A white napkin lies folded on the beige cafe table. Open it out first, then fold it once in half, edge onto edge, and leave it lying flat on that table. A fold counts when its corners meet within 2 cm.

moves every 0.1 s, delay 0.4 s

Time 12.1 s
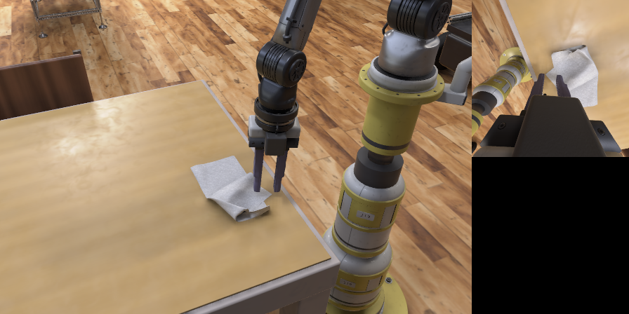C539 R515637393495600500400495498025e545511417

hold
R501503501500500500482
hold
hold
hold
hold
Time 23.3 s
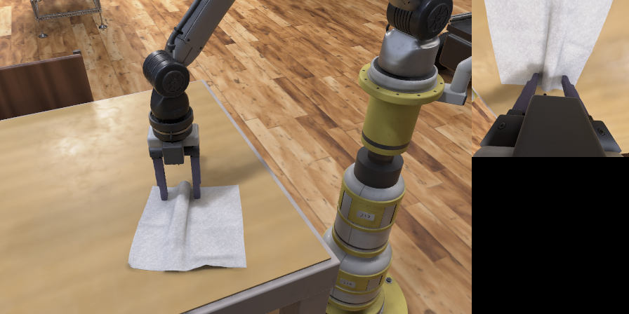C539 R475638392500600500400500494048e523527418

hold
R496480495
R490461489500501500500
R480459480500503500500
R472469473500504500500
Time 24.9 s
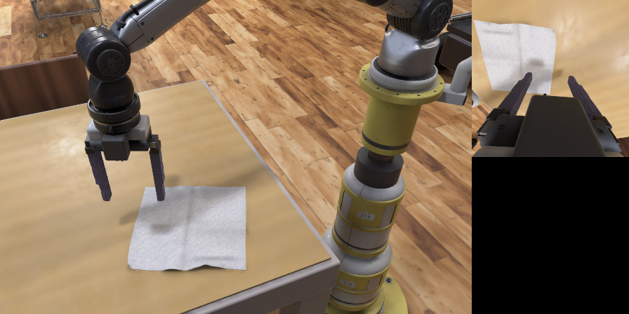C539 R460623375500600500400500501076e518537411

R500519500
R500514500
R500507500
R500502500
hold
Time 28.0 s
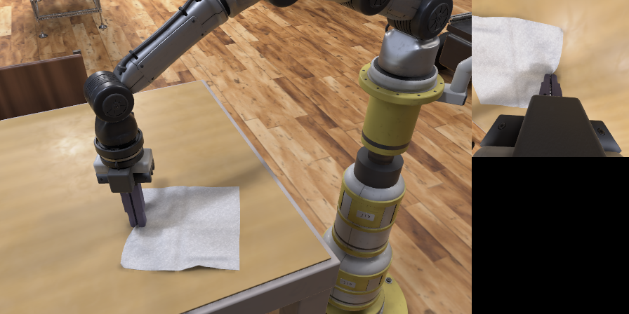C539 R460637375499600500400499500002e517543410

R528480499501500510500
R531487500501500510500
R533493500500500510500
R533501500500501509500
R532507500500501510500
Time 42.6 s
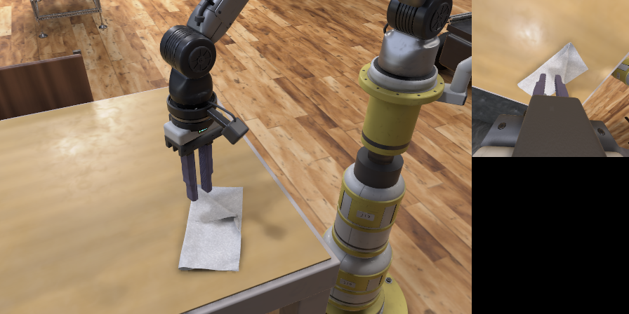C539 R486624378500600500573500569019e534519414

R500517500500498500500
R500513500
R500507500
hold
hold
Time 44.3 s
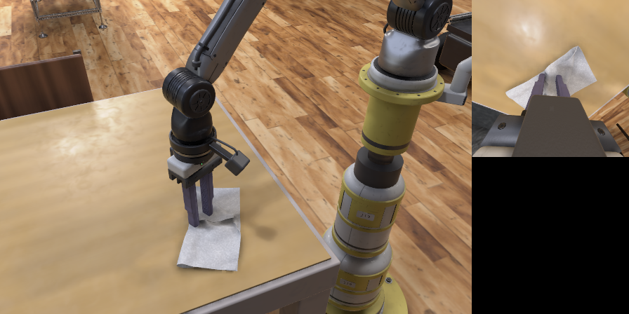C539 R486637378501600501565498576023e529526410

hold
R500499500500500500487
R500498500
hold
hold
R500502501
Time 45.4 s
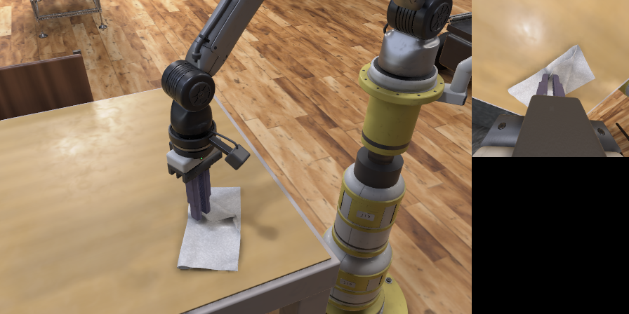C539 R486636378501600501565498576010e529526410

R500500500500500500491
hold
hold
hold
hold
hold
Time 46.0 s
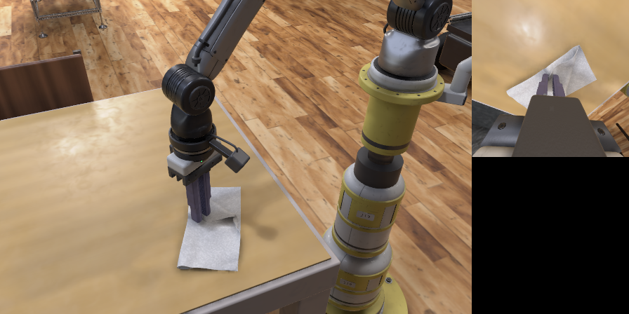C539 R486637378501600501565498576002e529526410

R504490505497501503500
R508479510493502507500
R510477513491502508500
R513481515492503508500
R515487518492503508500
R516493519492502507500
R515501518493502507500
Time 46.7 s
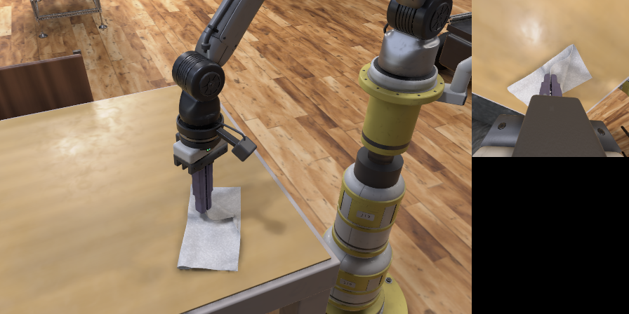C539 R487632380496600496566506575002e533519414

R513507516493502507500
R511510513494502506500
R508510511495501505500
R506510509496501504500
R507512508496501504500
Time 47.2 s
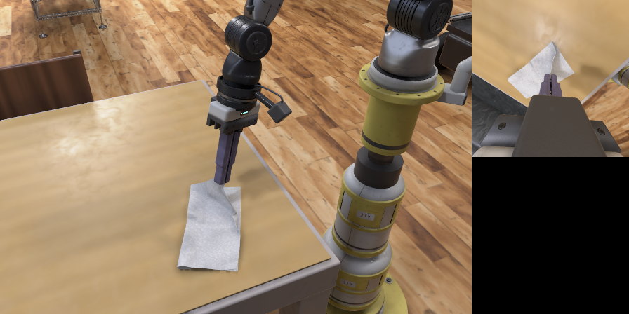C539 R495627390481596481567527569002e543507425

R507513506496501504500
R506513505496501504500
R504510504497501502500
R502506502
hold
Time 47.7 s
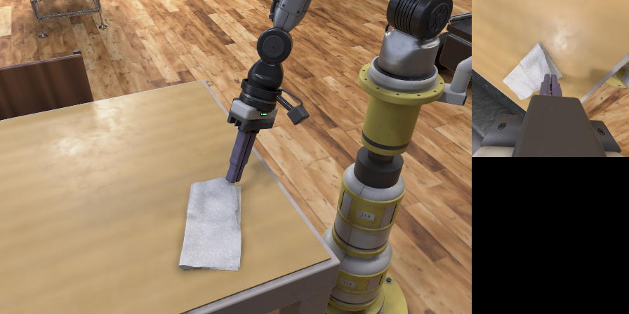C539 R500632395471592472566540564002e553514433

hold
hold
R501500500500500500518
hold
hold
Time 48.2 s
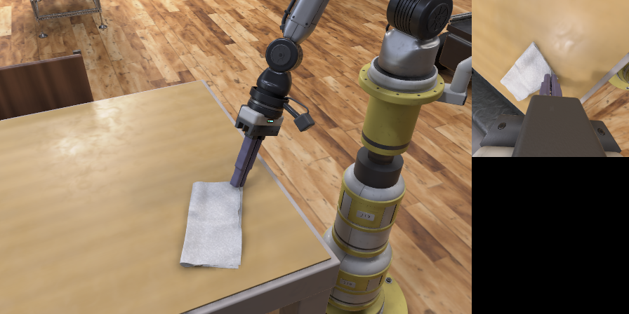C539 R501636397467589469565545561002e559522438

hold
R501491503e500489501
R504474507
R504469507501500499500
R501480504503500497500
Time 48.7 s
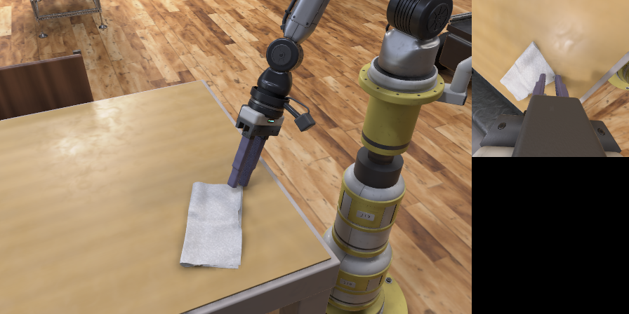C539 R501636397467589469565545561020e559522438

R498490501505500495500
R497492500505500495500
R497492499504500495500
R495490498504500495500e484485490
R494490498505500494500
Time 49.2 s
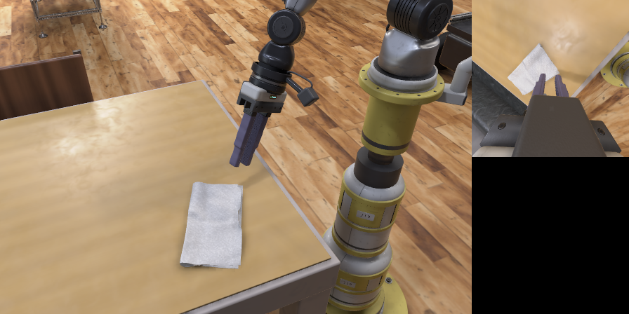C539 R502625399471592473567540563020e556507436

R495490499505500494500
R494489500506500494500
R491485499508500492500
R491483499510500490500
R492483500510500489500
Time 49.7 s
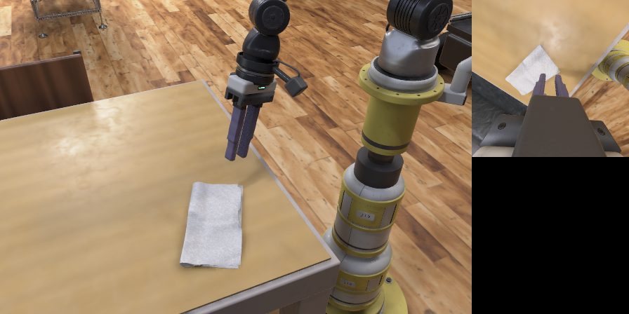C539 R500621399480596480570528566020e548500432

R493486500509500490500
R495491500
R498497500502500499500
hold
R500500499
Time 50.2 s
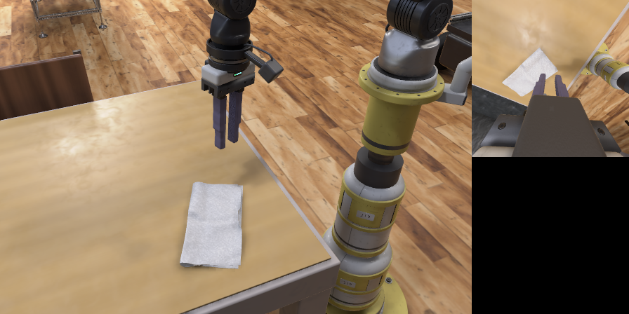C539 R496613399497600497573504569020e545500429

hold
hold
R498484507500500500540
R495469514500500500540
R493465515500500500540
R495470513500500499540
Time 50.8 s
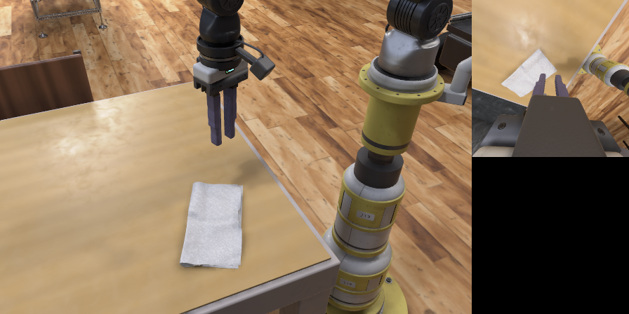C539 R495611399500600500573500569020e543502428

R497482508500500500529
hold
hold
hold
hold
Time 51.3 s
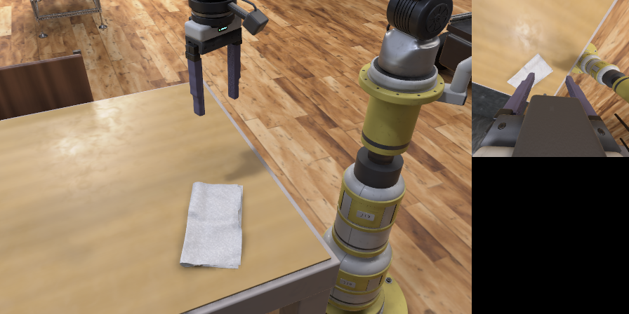C539 R493596405500600500573500569073e548497434

R500500500
hold
hold
hold
hold
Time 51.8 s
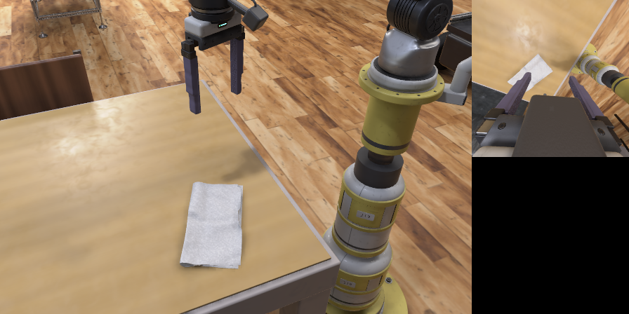C539 R493596405500600500573500569080e549496434

hold
hold
hold
hold
hold
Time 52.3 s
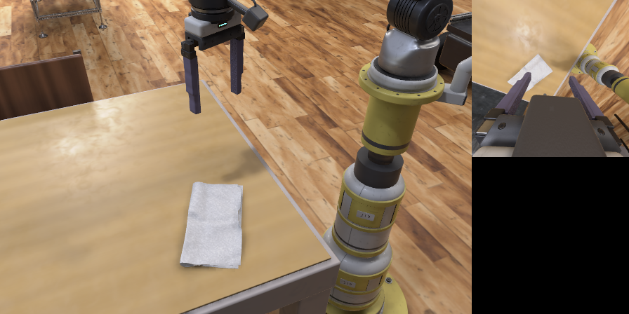C539 R493596405500600500573500569080e549496434

done
